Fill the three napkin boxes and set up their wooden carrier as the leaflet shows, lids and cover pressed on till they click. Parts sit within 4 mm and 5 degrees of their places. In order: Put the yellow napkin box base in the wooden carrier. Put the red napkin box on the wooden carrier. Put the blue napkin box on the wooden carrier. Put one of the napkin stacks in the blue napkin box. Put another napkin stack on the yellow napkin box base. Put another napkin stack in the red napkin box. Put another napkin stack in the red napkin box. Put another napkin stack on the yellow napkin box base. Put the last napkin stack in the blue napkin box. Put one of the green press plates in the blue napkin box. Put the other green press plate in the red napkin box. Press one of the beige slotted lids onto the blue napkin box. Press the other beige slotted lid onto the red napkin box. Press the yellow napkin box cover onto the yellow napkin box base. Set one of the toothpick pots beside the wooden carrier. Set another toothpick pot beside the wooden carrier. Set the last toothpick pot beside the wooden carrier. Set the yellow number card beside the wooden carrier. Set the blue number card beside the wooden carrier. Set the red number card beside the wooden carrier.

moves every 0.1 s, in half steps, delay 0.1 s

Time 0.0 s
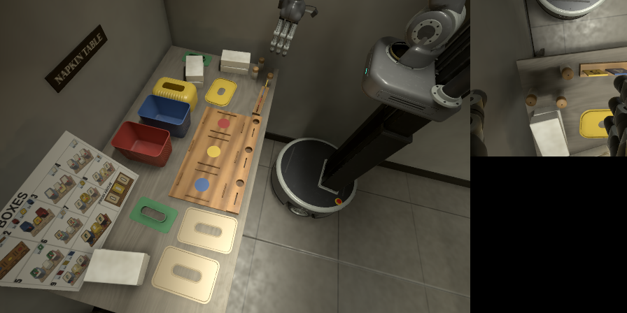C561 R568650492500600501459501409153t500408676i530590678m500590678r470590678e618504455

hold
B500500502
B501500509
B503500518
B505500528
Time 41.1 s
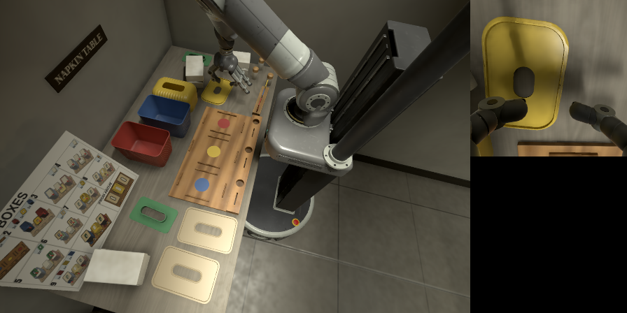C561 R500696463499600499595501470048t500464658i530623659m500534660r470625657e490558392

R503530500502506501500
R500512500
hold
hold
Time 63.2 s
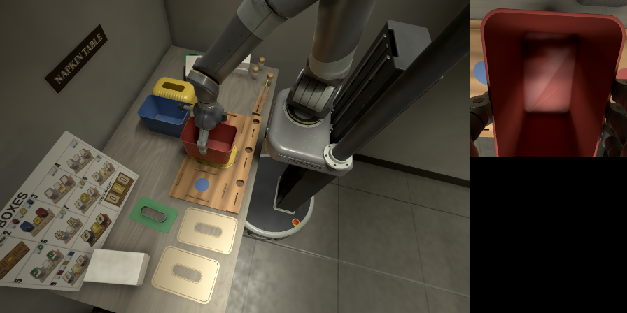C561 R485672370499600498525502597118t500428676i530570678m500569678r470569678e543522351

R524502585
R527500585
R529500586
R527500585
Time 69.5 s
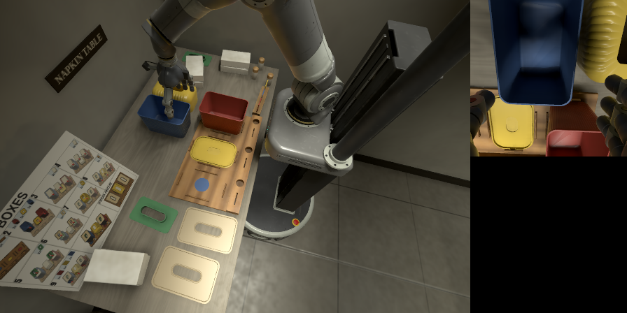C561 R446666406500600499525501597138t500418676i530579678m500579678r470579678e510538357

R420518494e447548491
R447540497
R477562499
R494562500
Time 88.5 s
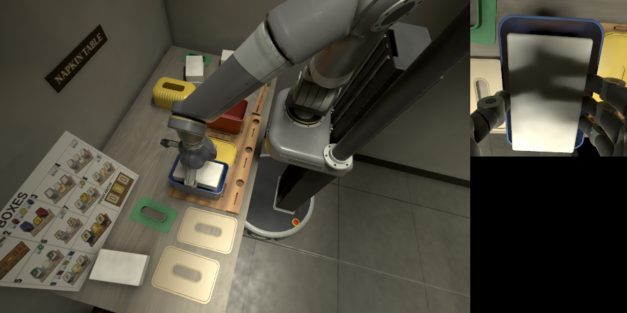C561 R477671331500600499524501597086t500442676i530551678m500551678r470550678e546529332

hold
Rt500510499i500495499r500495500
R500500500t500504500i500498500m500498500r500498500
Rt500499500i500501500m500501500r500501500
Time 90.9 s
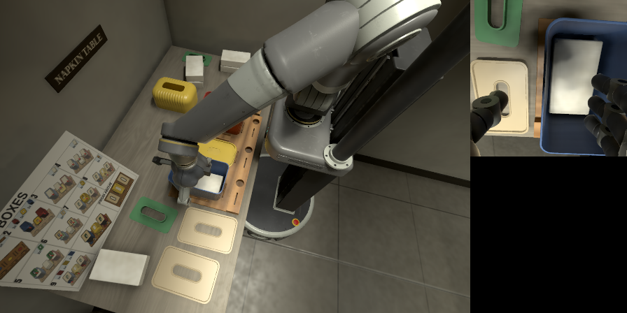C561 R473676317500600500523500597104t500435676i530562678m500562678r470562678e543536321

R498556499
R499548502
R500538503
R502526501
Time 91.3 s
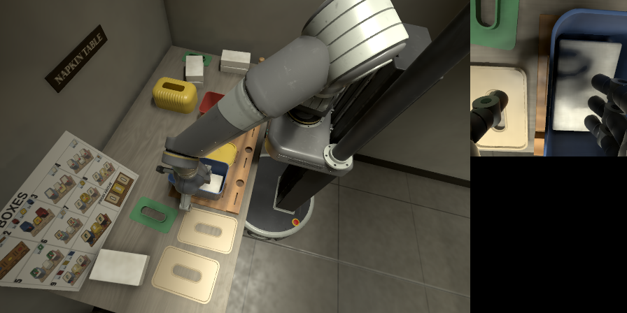C561 R473687317500600499524501597104t500435676i530562678m500562678r470562678e537542317

R501516498
R500506500
hold
hold
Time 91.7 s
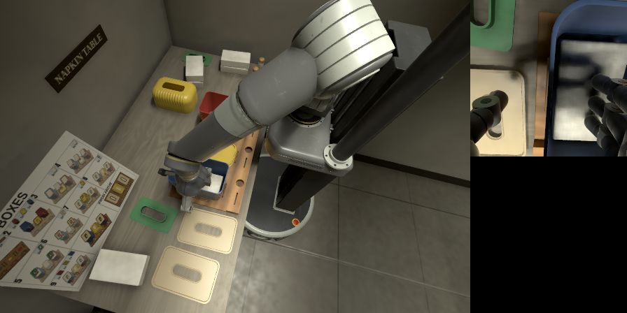C561 R473690317500600499524501597104t500435676i530562678m500562678r470562678e535543316

hold
hold
R502502501
R502506501
R502506501
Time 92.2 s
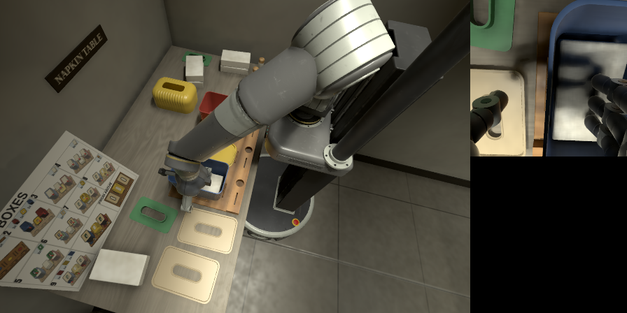C561 R473691317500600499523501597104t500435676i530562678m500562678r470562678e535543316

R500506500
R500506500
R500500500i500501500
hold
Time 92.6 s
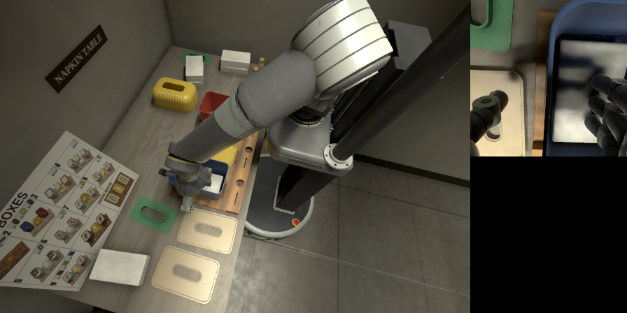C561 R473691317500600500524500597104t500436676i530562678m500563678r470562678e535544316

hold
Rt500499500
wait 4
R500502503
hold
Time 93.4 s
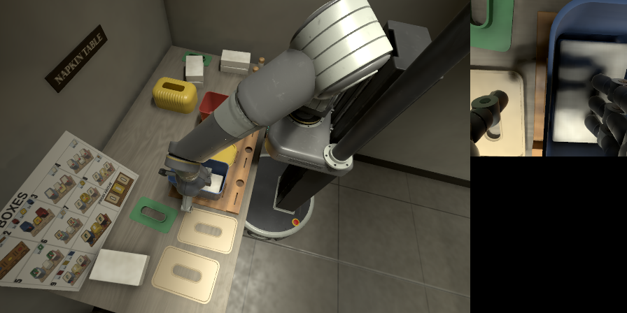C561 R473691317500600499523501597104t500436676i530563678m500563678r470562678e535543316

R500500503
R500500503
R500500503m500500499
R500500503
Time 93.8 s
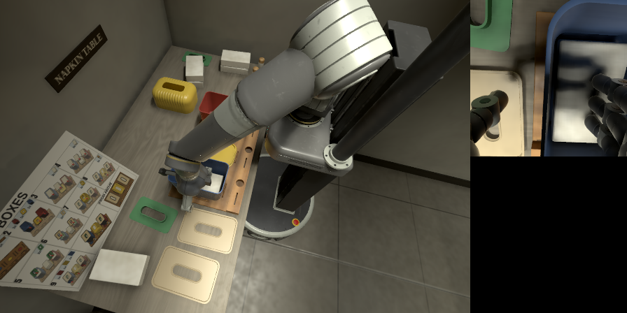C561 R473691317500600499523501597104t500436676i530563678m500562678r470562678e535543316

hold
hold
Rm500500501
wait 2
R499486502
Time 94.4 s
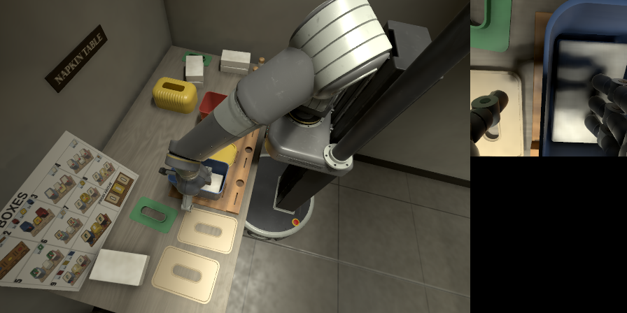C561 R473691318500600499523501597104t500436676i530563678m500563678r470562678e535543316

R500470500
R502454501
R500440503
R500426500
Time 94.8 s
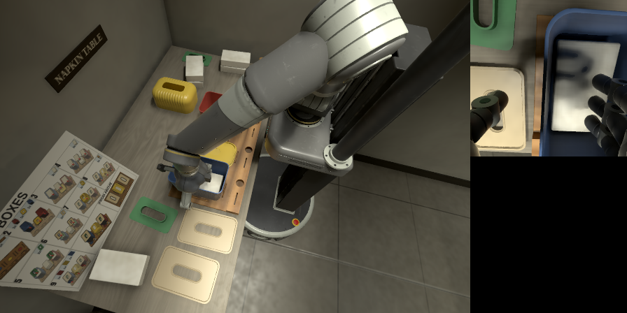C561 R473681318499600499523501597104t500436676i530563678m500562678r470562678e540538321

R500422503
R500432524
R499446544
R499466552
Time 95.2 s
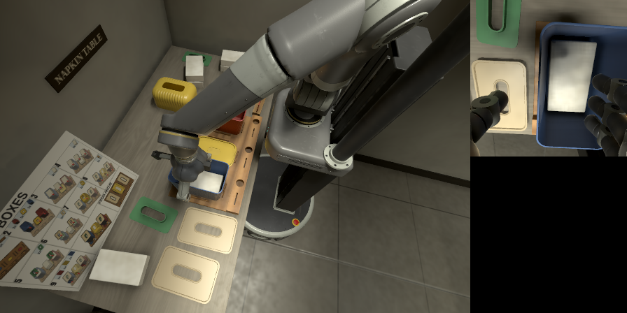C561 R473666323499600499523502597104t500435676i530563678m500562678r470562678e547530330

R499482550
R500490537
R500494524
R499496513
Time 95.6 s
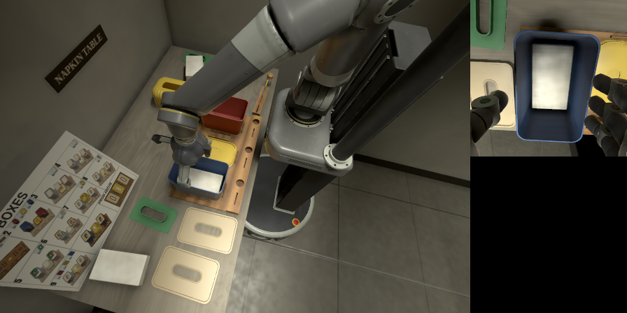C561 R473663331499600499523502597104t500435676i530563678m500562678r470562678e547527334

hold
R500500500
hold
R500500503t500499500i500501500m500501500r500501500
R498500514500504500500
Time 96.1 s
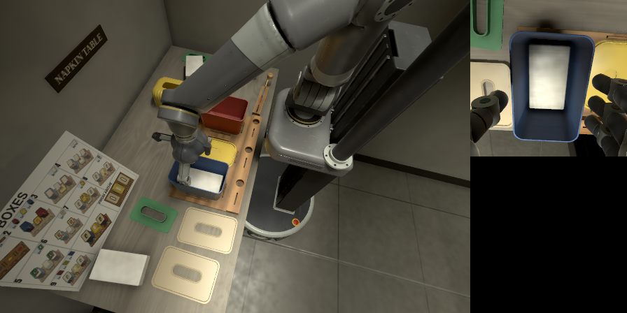C561 R473663332500600499523501597104t500435676i530563678m500562678r470562678e547527335

R497500531500508500500
R496500550498512499500r500501500
R493502566498514499500
R492502586500518500500
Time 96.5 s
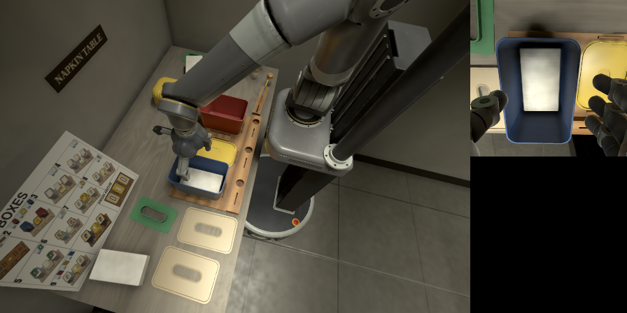C561 R472663340500600498530502595105t500435676i530563678m500563678r470563678e545526338

R490500600502522501500
R490500603502524501500
R490502603500524500500
R490504603500522500500
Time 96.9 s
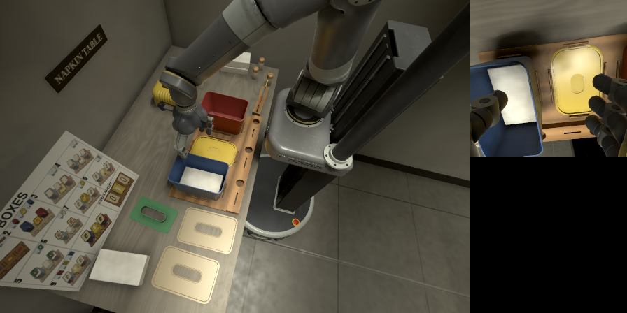C561 R470664359499600499544502590105t500435676i530563678m500563678r470563678e541526343

R491504606500522500500
R491500606503524500500e460512513
R489498604503524500500
R489500601502522501500
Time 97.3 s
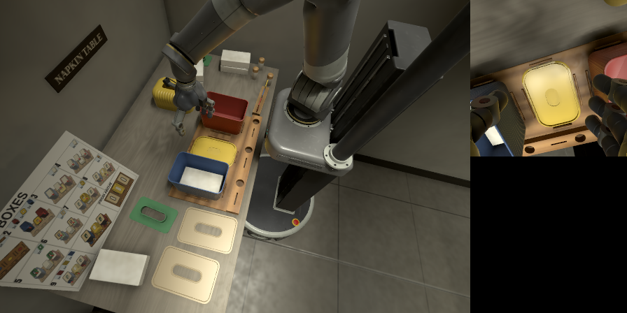C561 R468664385499600499561502579105t500435676i530563678m500563678r470563678e530528348

R490502603500522500500
R490502603500524500500
R490502603502524501500
R490502603502522501500
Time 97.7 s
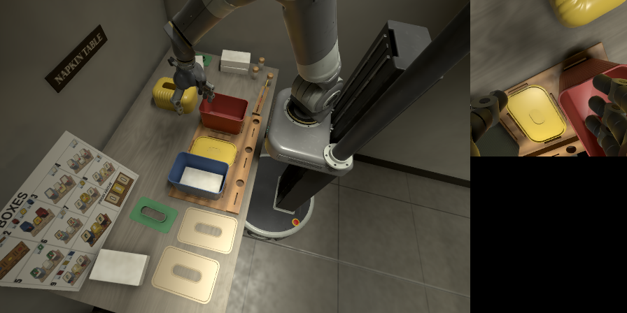C561 R466665408499600498574502567105t500435676i530563678m500563678r470563678e519532355

R489502604502522501500
R489500604502524501500
R491500606500524500500
R492500604500522500500
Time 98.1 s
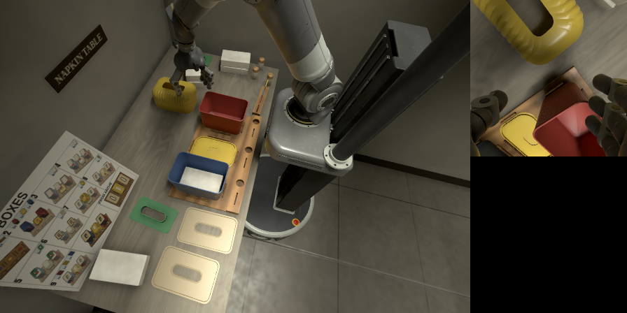C561 R464665431499600499585502553105t500435676i530563678m500563678r470563678e507538365

R492502604502522501500
R492500604502524501500
R491500606503524500500
R489502607503522500500
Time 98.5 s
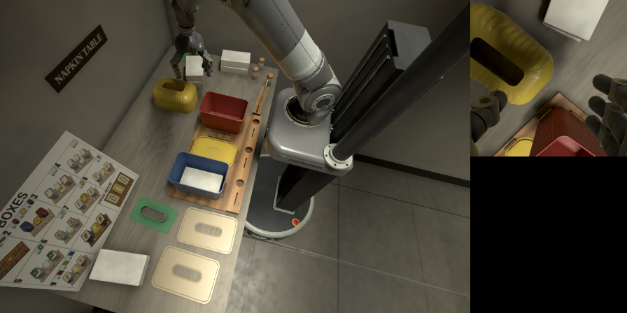C561 R462665451499600498592502539105t500435676i530563678m500563678r470563678e500544375

R489504604502522501500
R490504603500522503500
R490508600502522501500
R492524588502520501500
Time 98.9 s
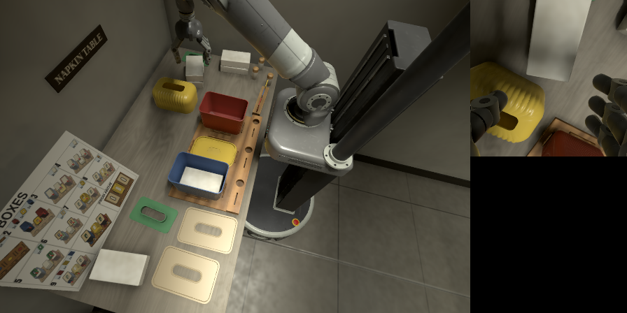C561 R460666478499600499598501520105t500435676i530563678m500563678r470563678e491558394

R492542570502516501500
R495552543502510501500
R497554519e484536515
R499542504
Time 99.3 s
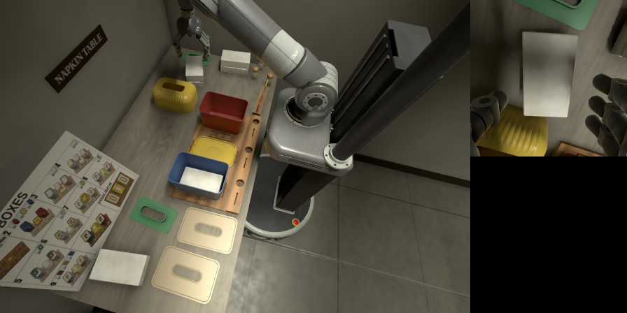C561 R458675491499600499600501509105t500435676i530563678m500563678r470563678e487569404

R501528498
R501514498
hold
hold
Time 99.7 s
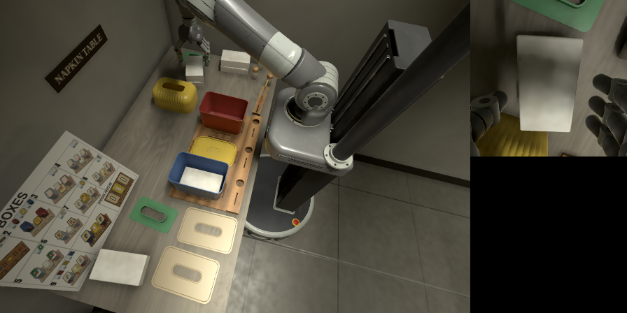C561 R459681491499600499600501509105t500435676i530563678m500563678r470563678e486571404

hold
R500508500
R500518500
R501526498
